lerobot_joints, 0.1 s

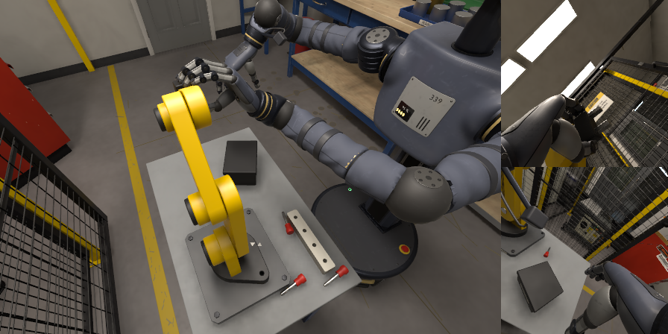R joints 67 75 -40 120 74 -89 39, 481 -349 285, 0 0 -100, 100 0 0, 96, tips 15 -12 123, 21 106 124, 4 106 125, -13 107 122, -28 104 102. L joints 92 -1 -93 79 -36 -75 87, 672 -140 454, 100 1 0, -1 25 -97, 48, tips 17 -17 124, 21 -80 125, 4 -80 125, -13 -75 121, -27 -78 109. Torso joints 581. Camera 733 286 726, -25 -59 -77, -90 43 -4
{"right_j1.pos": 67.5, "right_j2.pos": 75.0, "right_j3.pos": -40.4, "right_j4.pos": 119.7, "right_j5.pos": 74.3, "right_j6.pos": -88.7, "right_j7.pos": 38.6, "right_grip.pos": 100, "right_thumb_x.pos": 15.0, "right_thumb_y.pos": -12.0, "right_thumb_z.pos": 123.1, "right_index_x.pos": 21.1, "right_index_y.pos": 105.6, "right_index_z.pos": 124.2, "right_middle_x.pos": 4.0, "right_middle_y.pos": 106.2, "right_middle_z.pos": 125.3, "right_ring_x.pos": -12.5, "right_ring_y.pos": 106.7, "right_ring_z.pos": 121.6, "right_little_x.pos": -28.1, "right_little_y.pos": 104.4, "right_little_z.pos": 102.2, "left_j1.pos": 91.7, "left_j2.pos": -0.6, "left_j3.pos": -92.7, "left_j4.pos": 78.8, "left_j5.pos": -35.6, "left_j6.pos": -74.8, "left_j7.pos": 86.7, "left_grip.pos": 50, "left_thumb_x.pos": 17.2, "left_thumb_y.pos": -16.9, "left_thumb_z.pos": 124.4, "left_index_x.pos": 21.3, "left_index_y.pos": -79.7, "left_index_z.pos": 125.4, "left_middle_x.pos": 3.9, "left_middle_y.pos": -79.8, "left_middle_z.pos": 125.2, "left_ring_x.pos": -12.5, "left_ring_y.pos": -75.2, "left_ring_z.pos": 121.2, "left_little_x.pos": -27.1, "left_little_y.pos": -78.4, "left_little_z.pos": 108.9, "t1.pos": 580.8}

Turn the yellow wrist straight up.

{"right_j1.pos": 68.5, "right_j2.pos": 74.2, "right_j3.pos": -40.2, "right_j4.pos": 119.4, "right_j5.pos": 74.5, "right_j6.pos": -90.1, "right_j7.pos": 38.7, "right_grip.pos": 100, "right_thumb_x.pos": 14.9, "right_thumb_y.pos": -11.9, "right_thumb_z.pos": 123.1, "right_index_x.pos": 21.1, "right_index_y.pos": 105.6, "right_index_z.pos": 124.2, "right_middle_x.pos": 3.9, "right_middle_y.pos": 106.2, "right_middle_z.pos": 125.3, "right_ring_x.pos": -12.6, "right_ring_y.pos": 106.7, "right_ring_z.pos": 121.6, "right_little_x.pos": -28.2, "right_little_y.pos": 104.3, "right_little_z.pos": 102.2, "left_j1.pos": 92.5, "left_j2.pos": 0.6, "left_j3.pos": -89.5, "left_j4.pos": 79.6, "left_j5.pos": -35.1, "left_j6.pos": -77.8, "left_j7.pos": 90.3, "left_grip.pos": 34, "left_thumb_x.pos": 16.3, "left_thumb_y.pos": -51.4, "left_thumb_z.pos": 113.9, "left_index_x.pos": 20.3, "left_index_y.pos": -58.0, "left_index_z.pos": 121.3, "left_middle_x.pos": 3.8, "left_middle_y.pos": -70.3, "left_middle_z.pos": 123.1, "left_ring_x.pos": -12.6, "left_ring_y.pos": -71.2, "left_ring_z.pos": 120.5, "left_little_x.pos": -27.6, "left_little_y.pos": -77.2, "left_little_z.pos": 109.1, "t1.pos": 576.3}
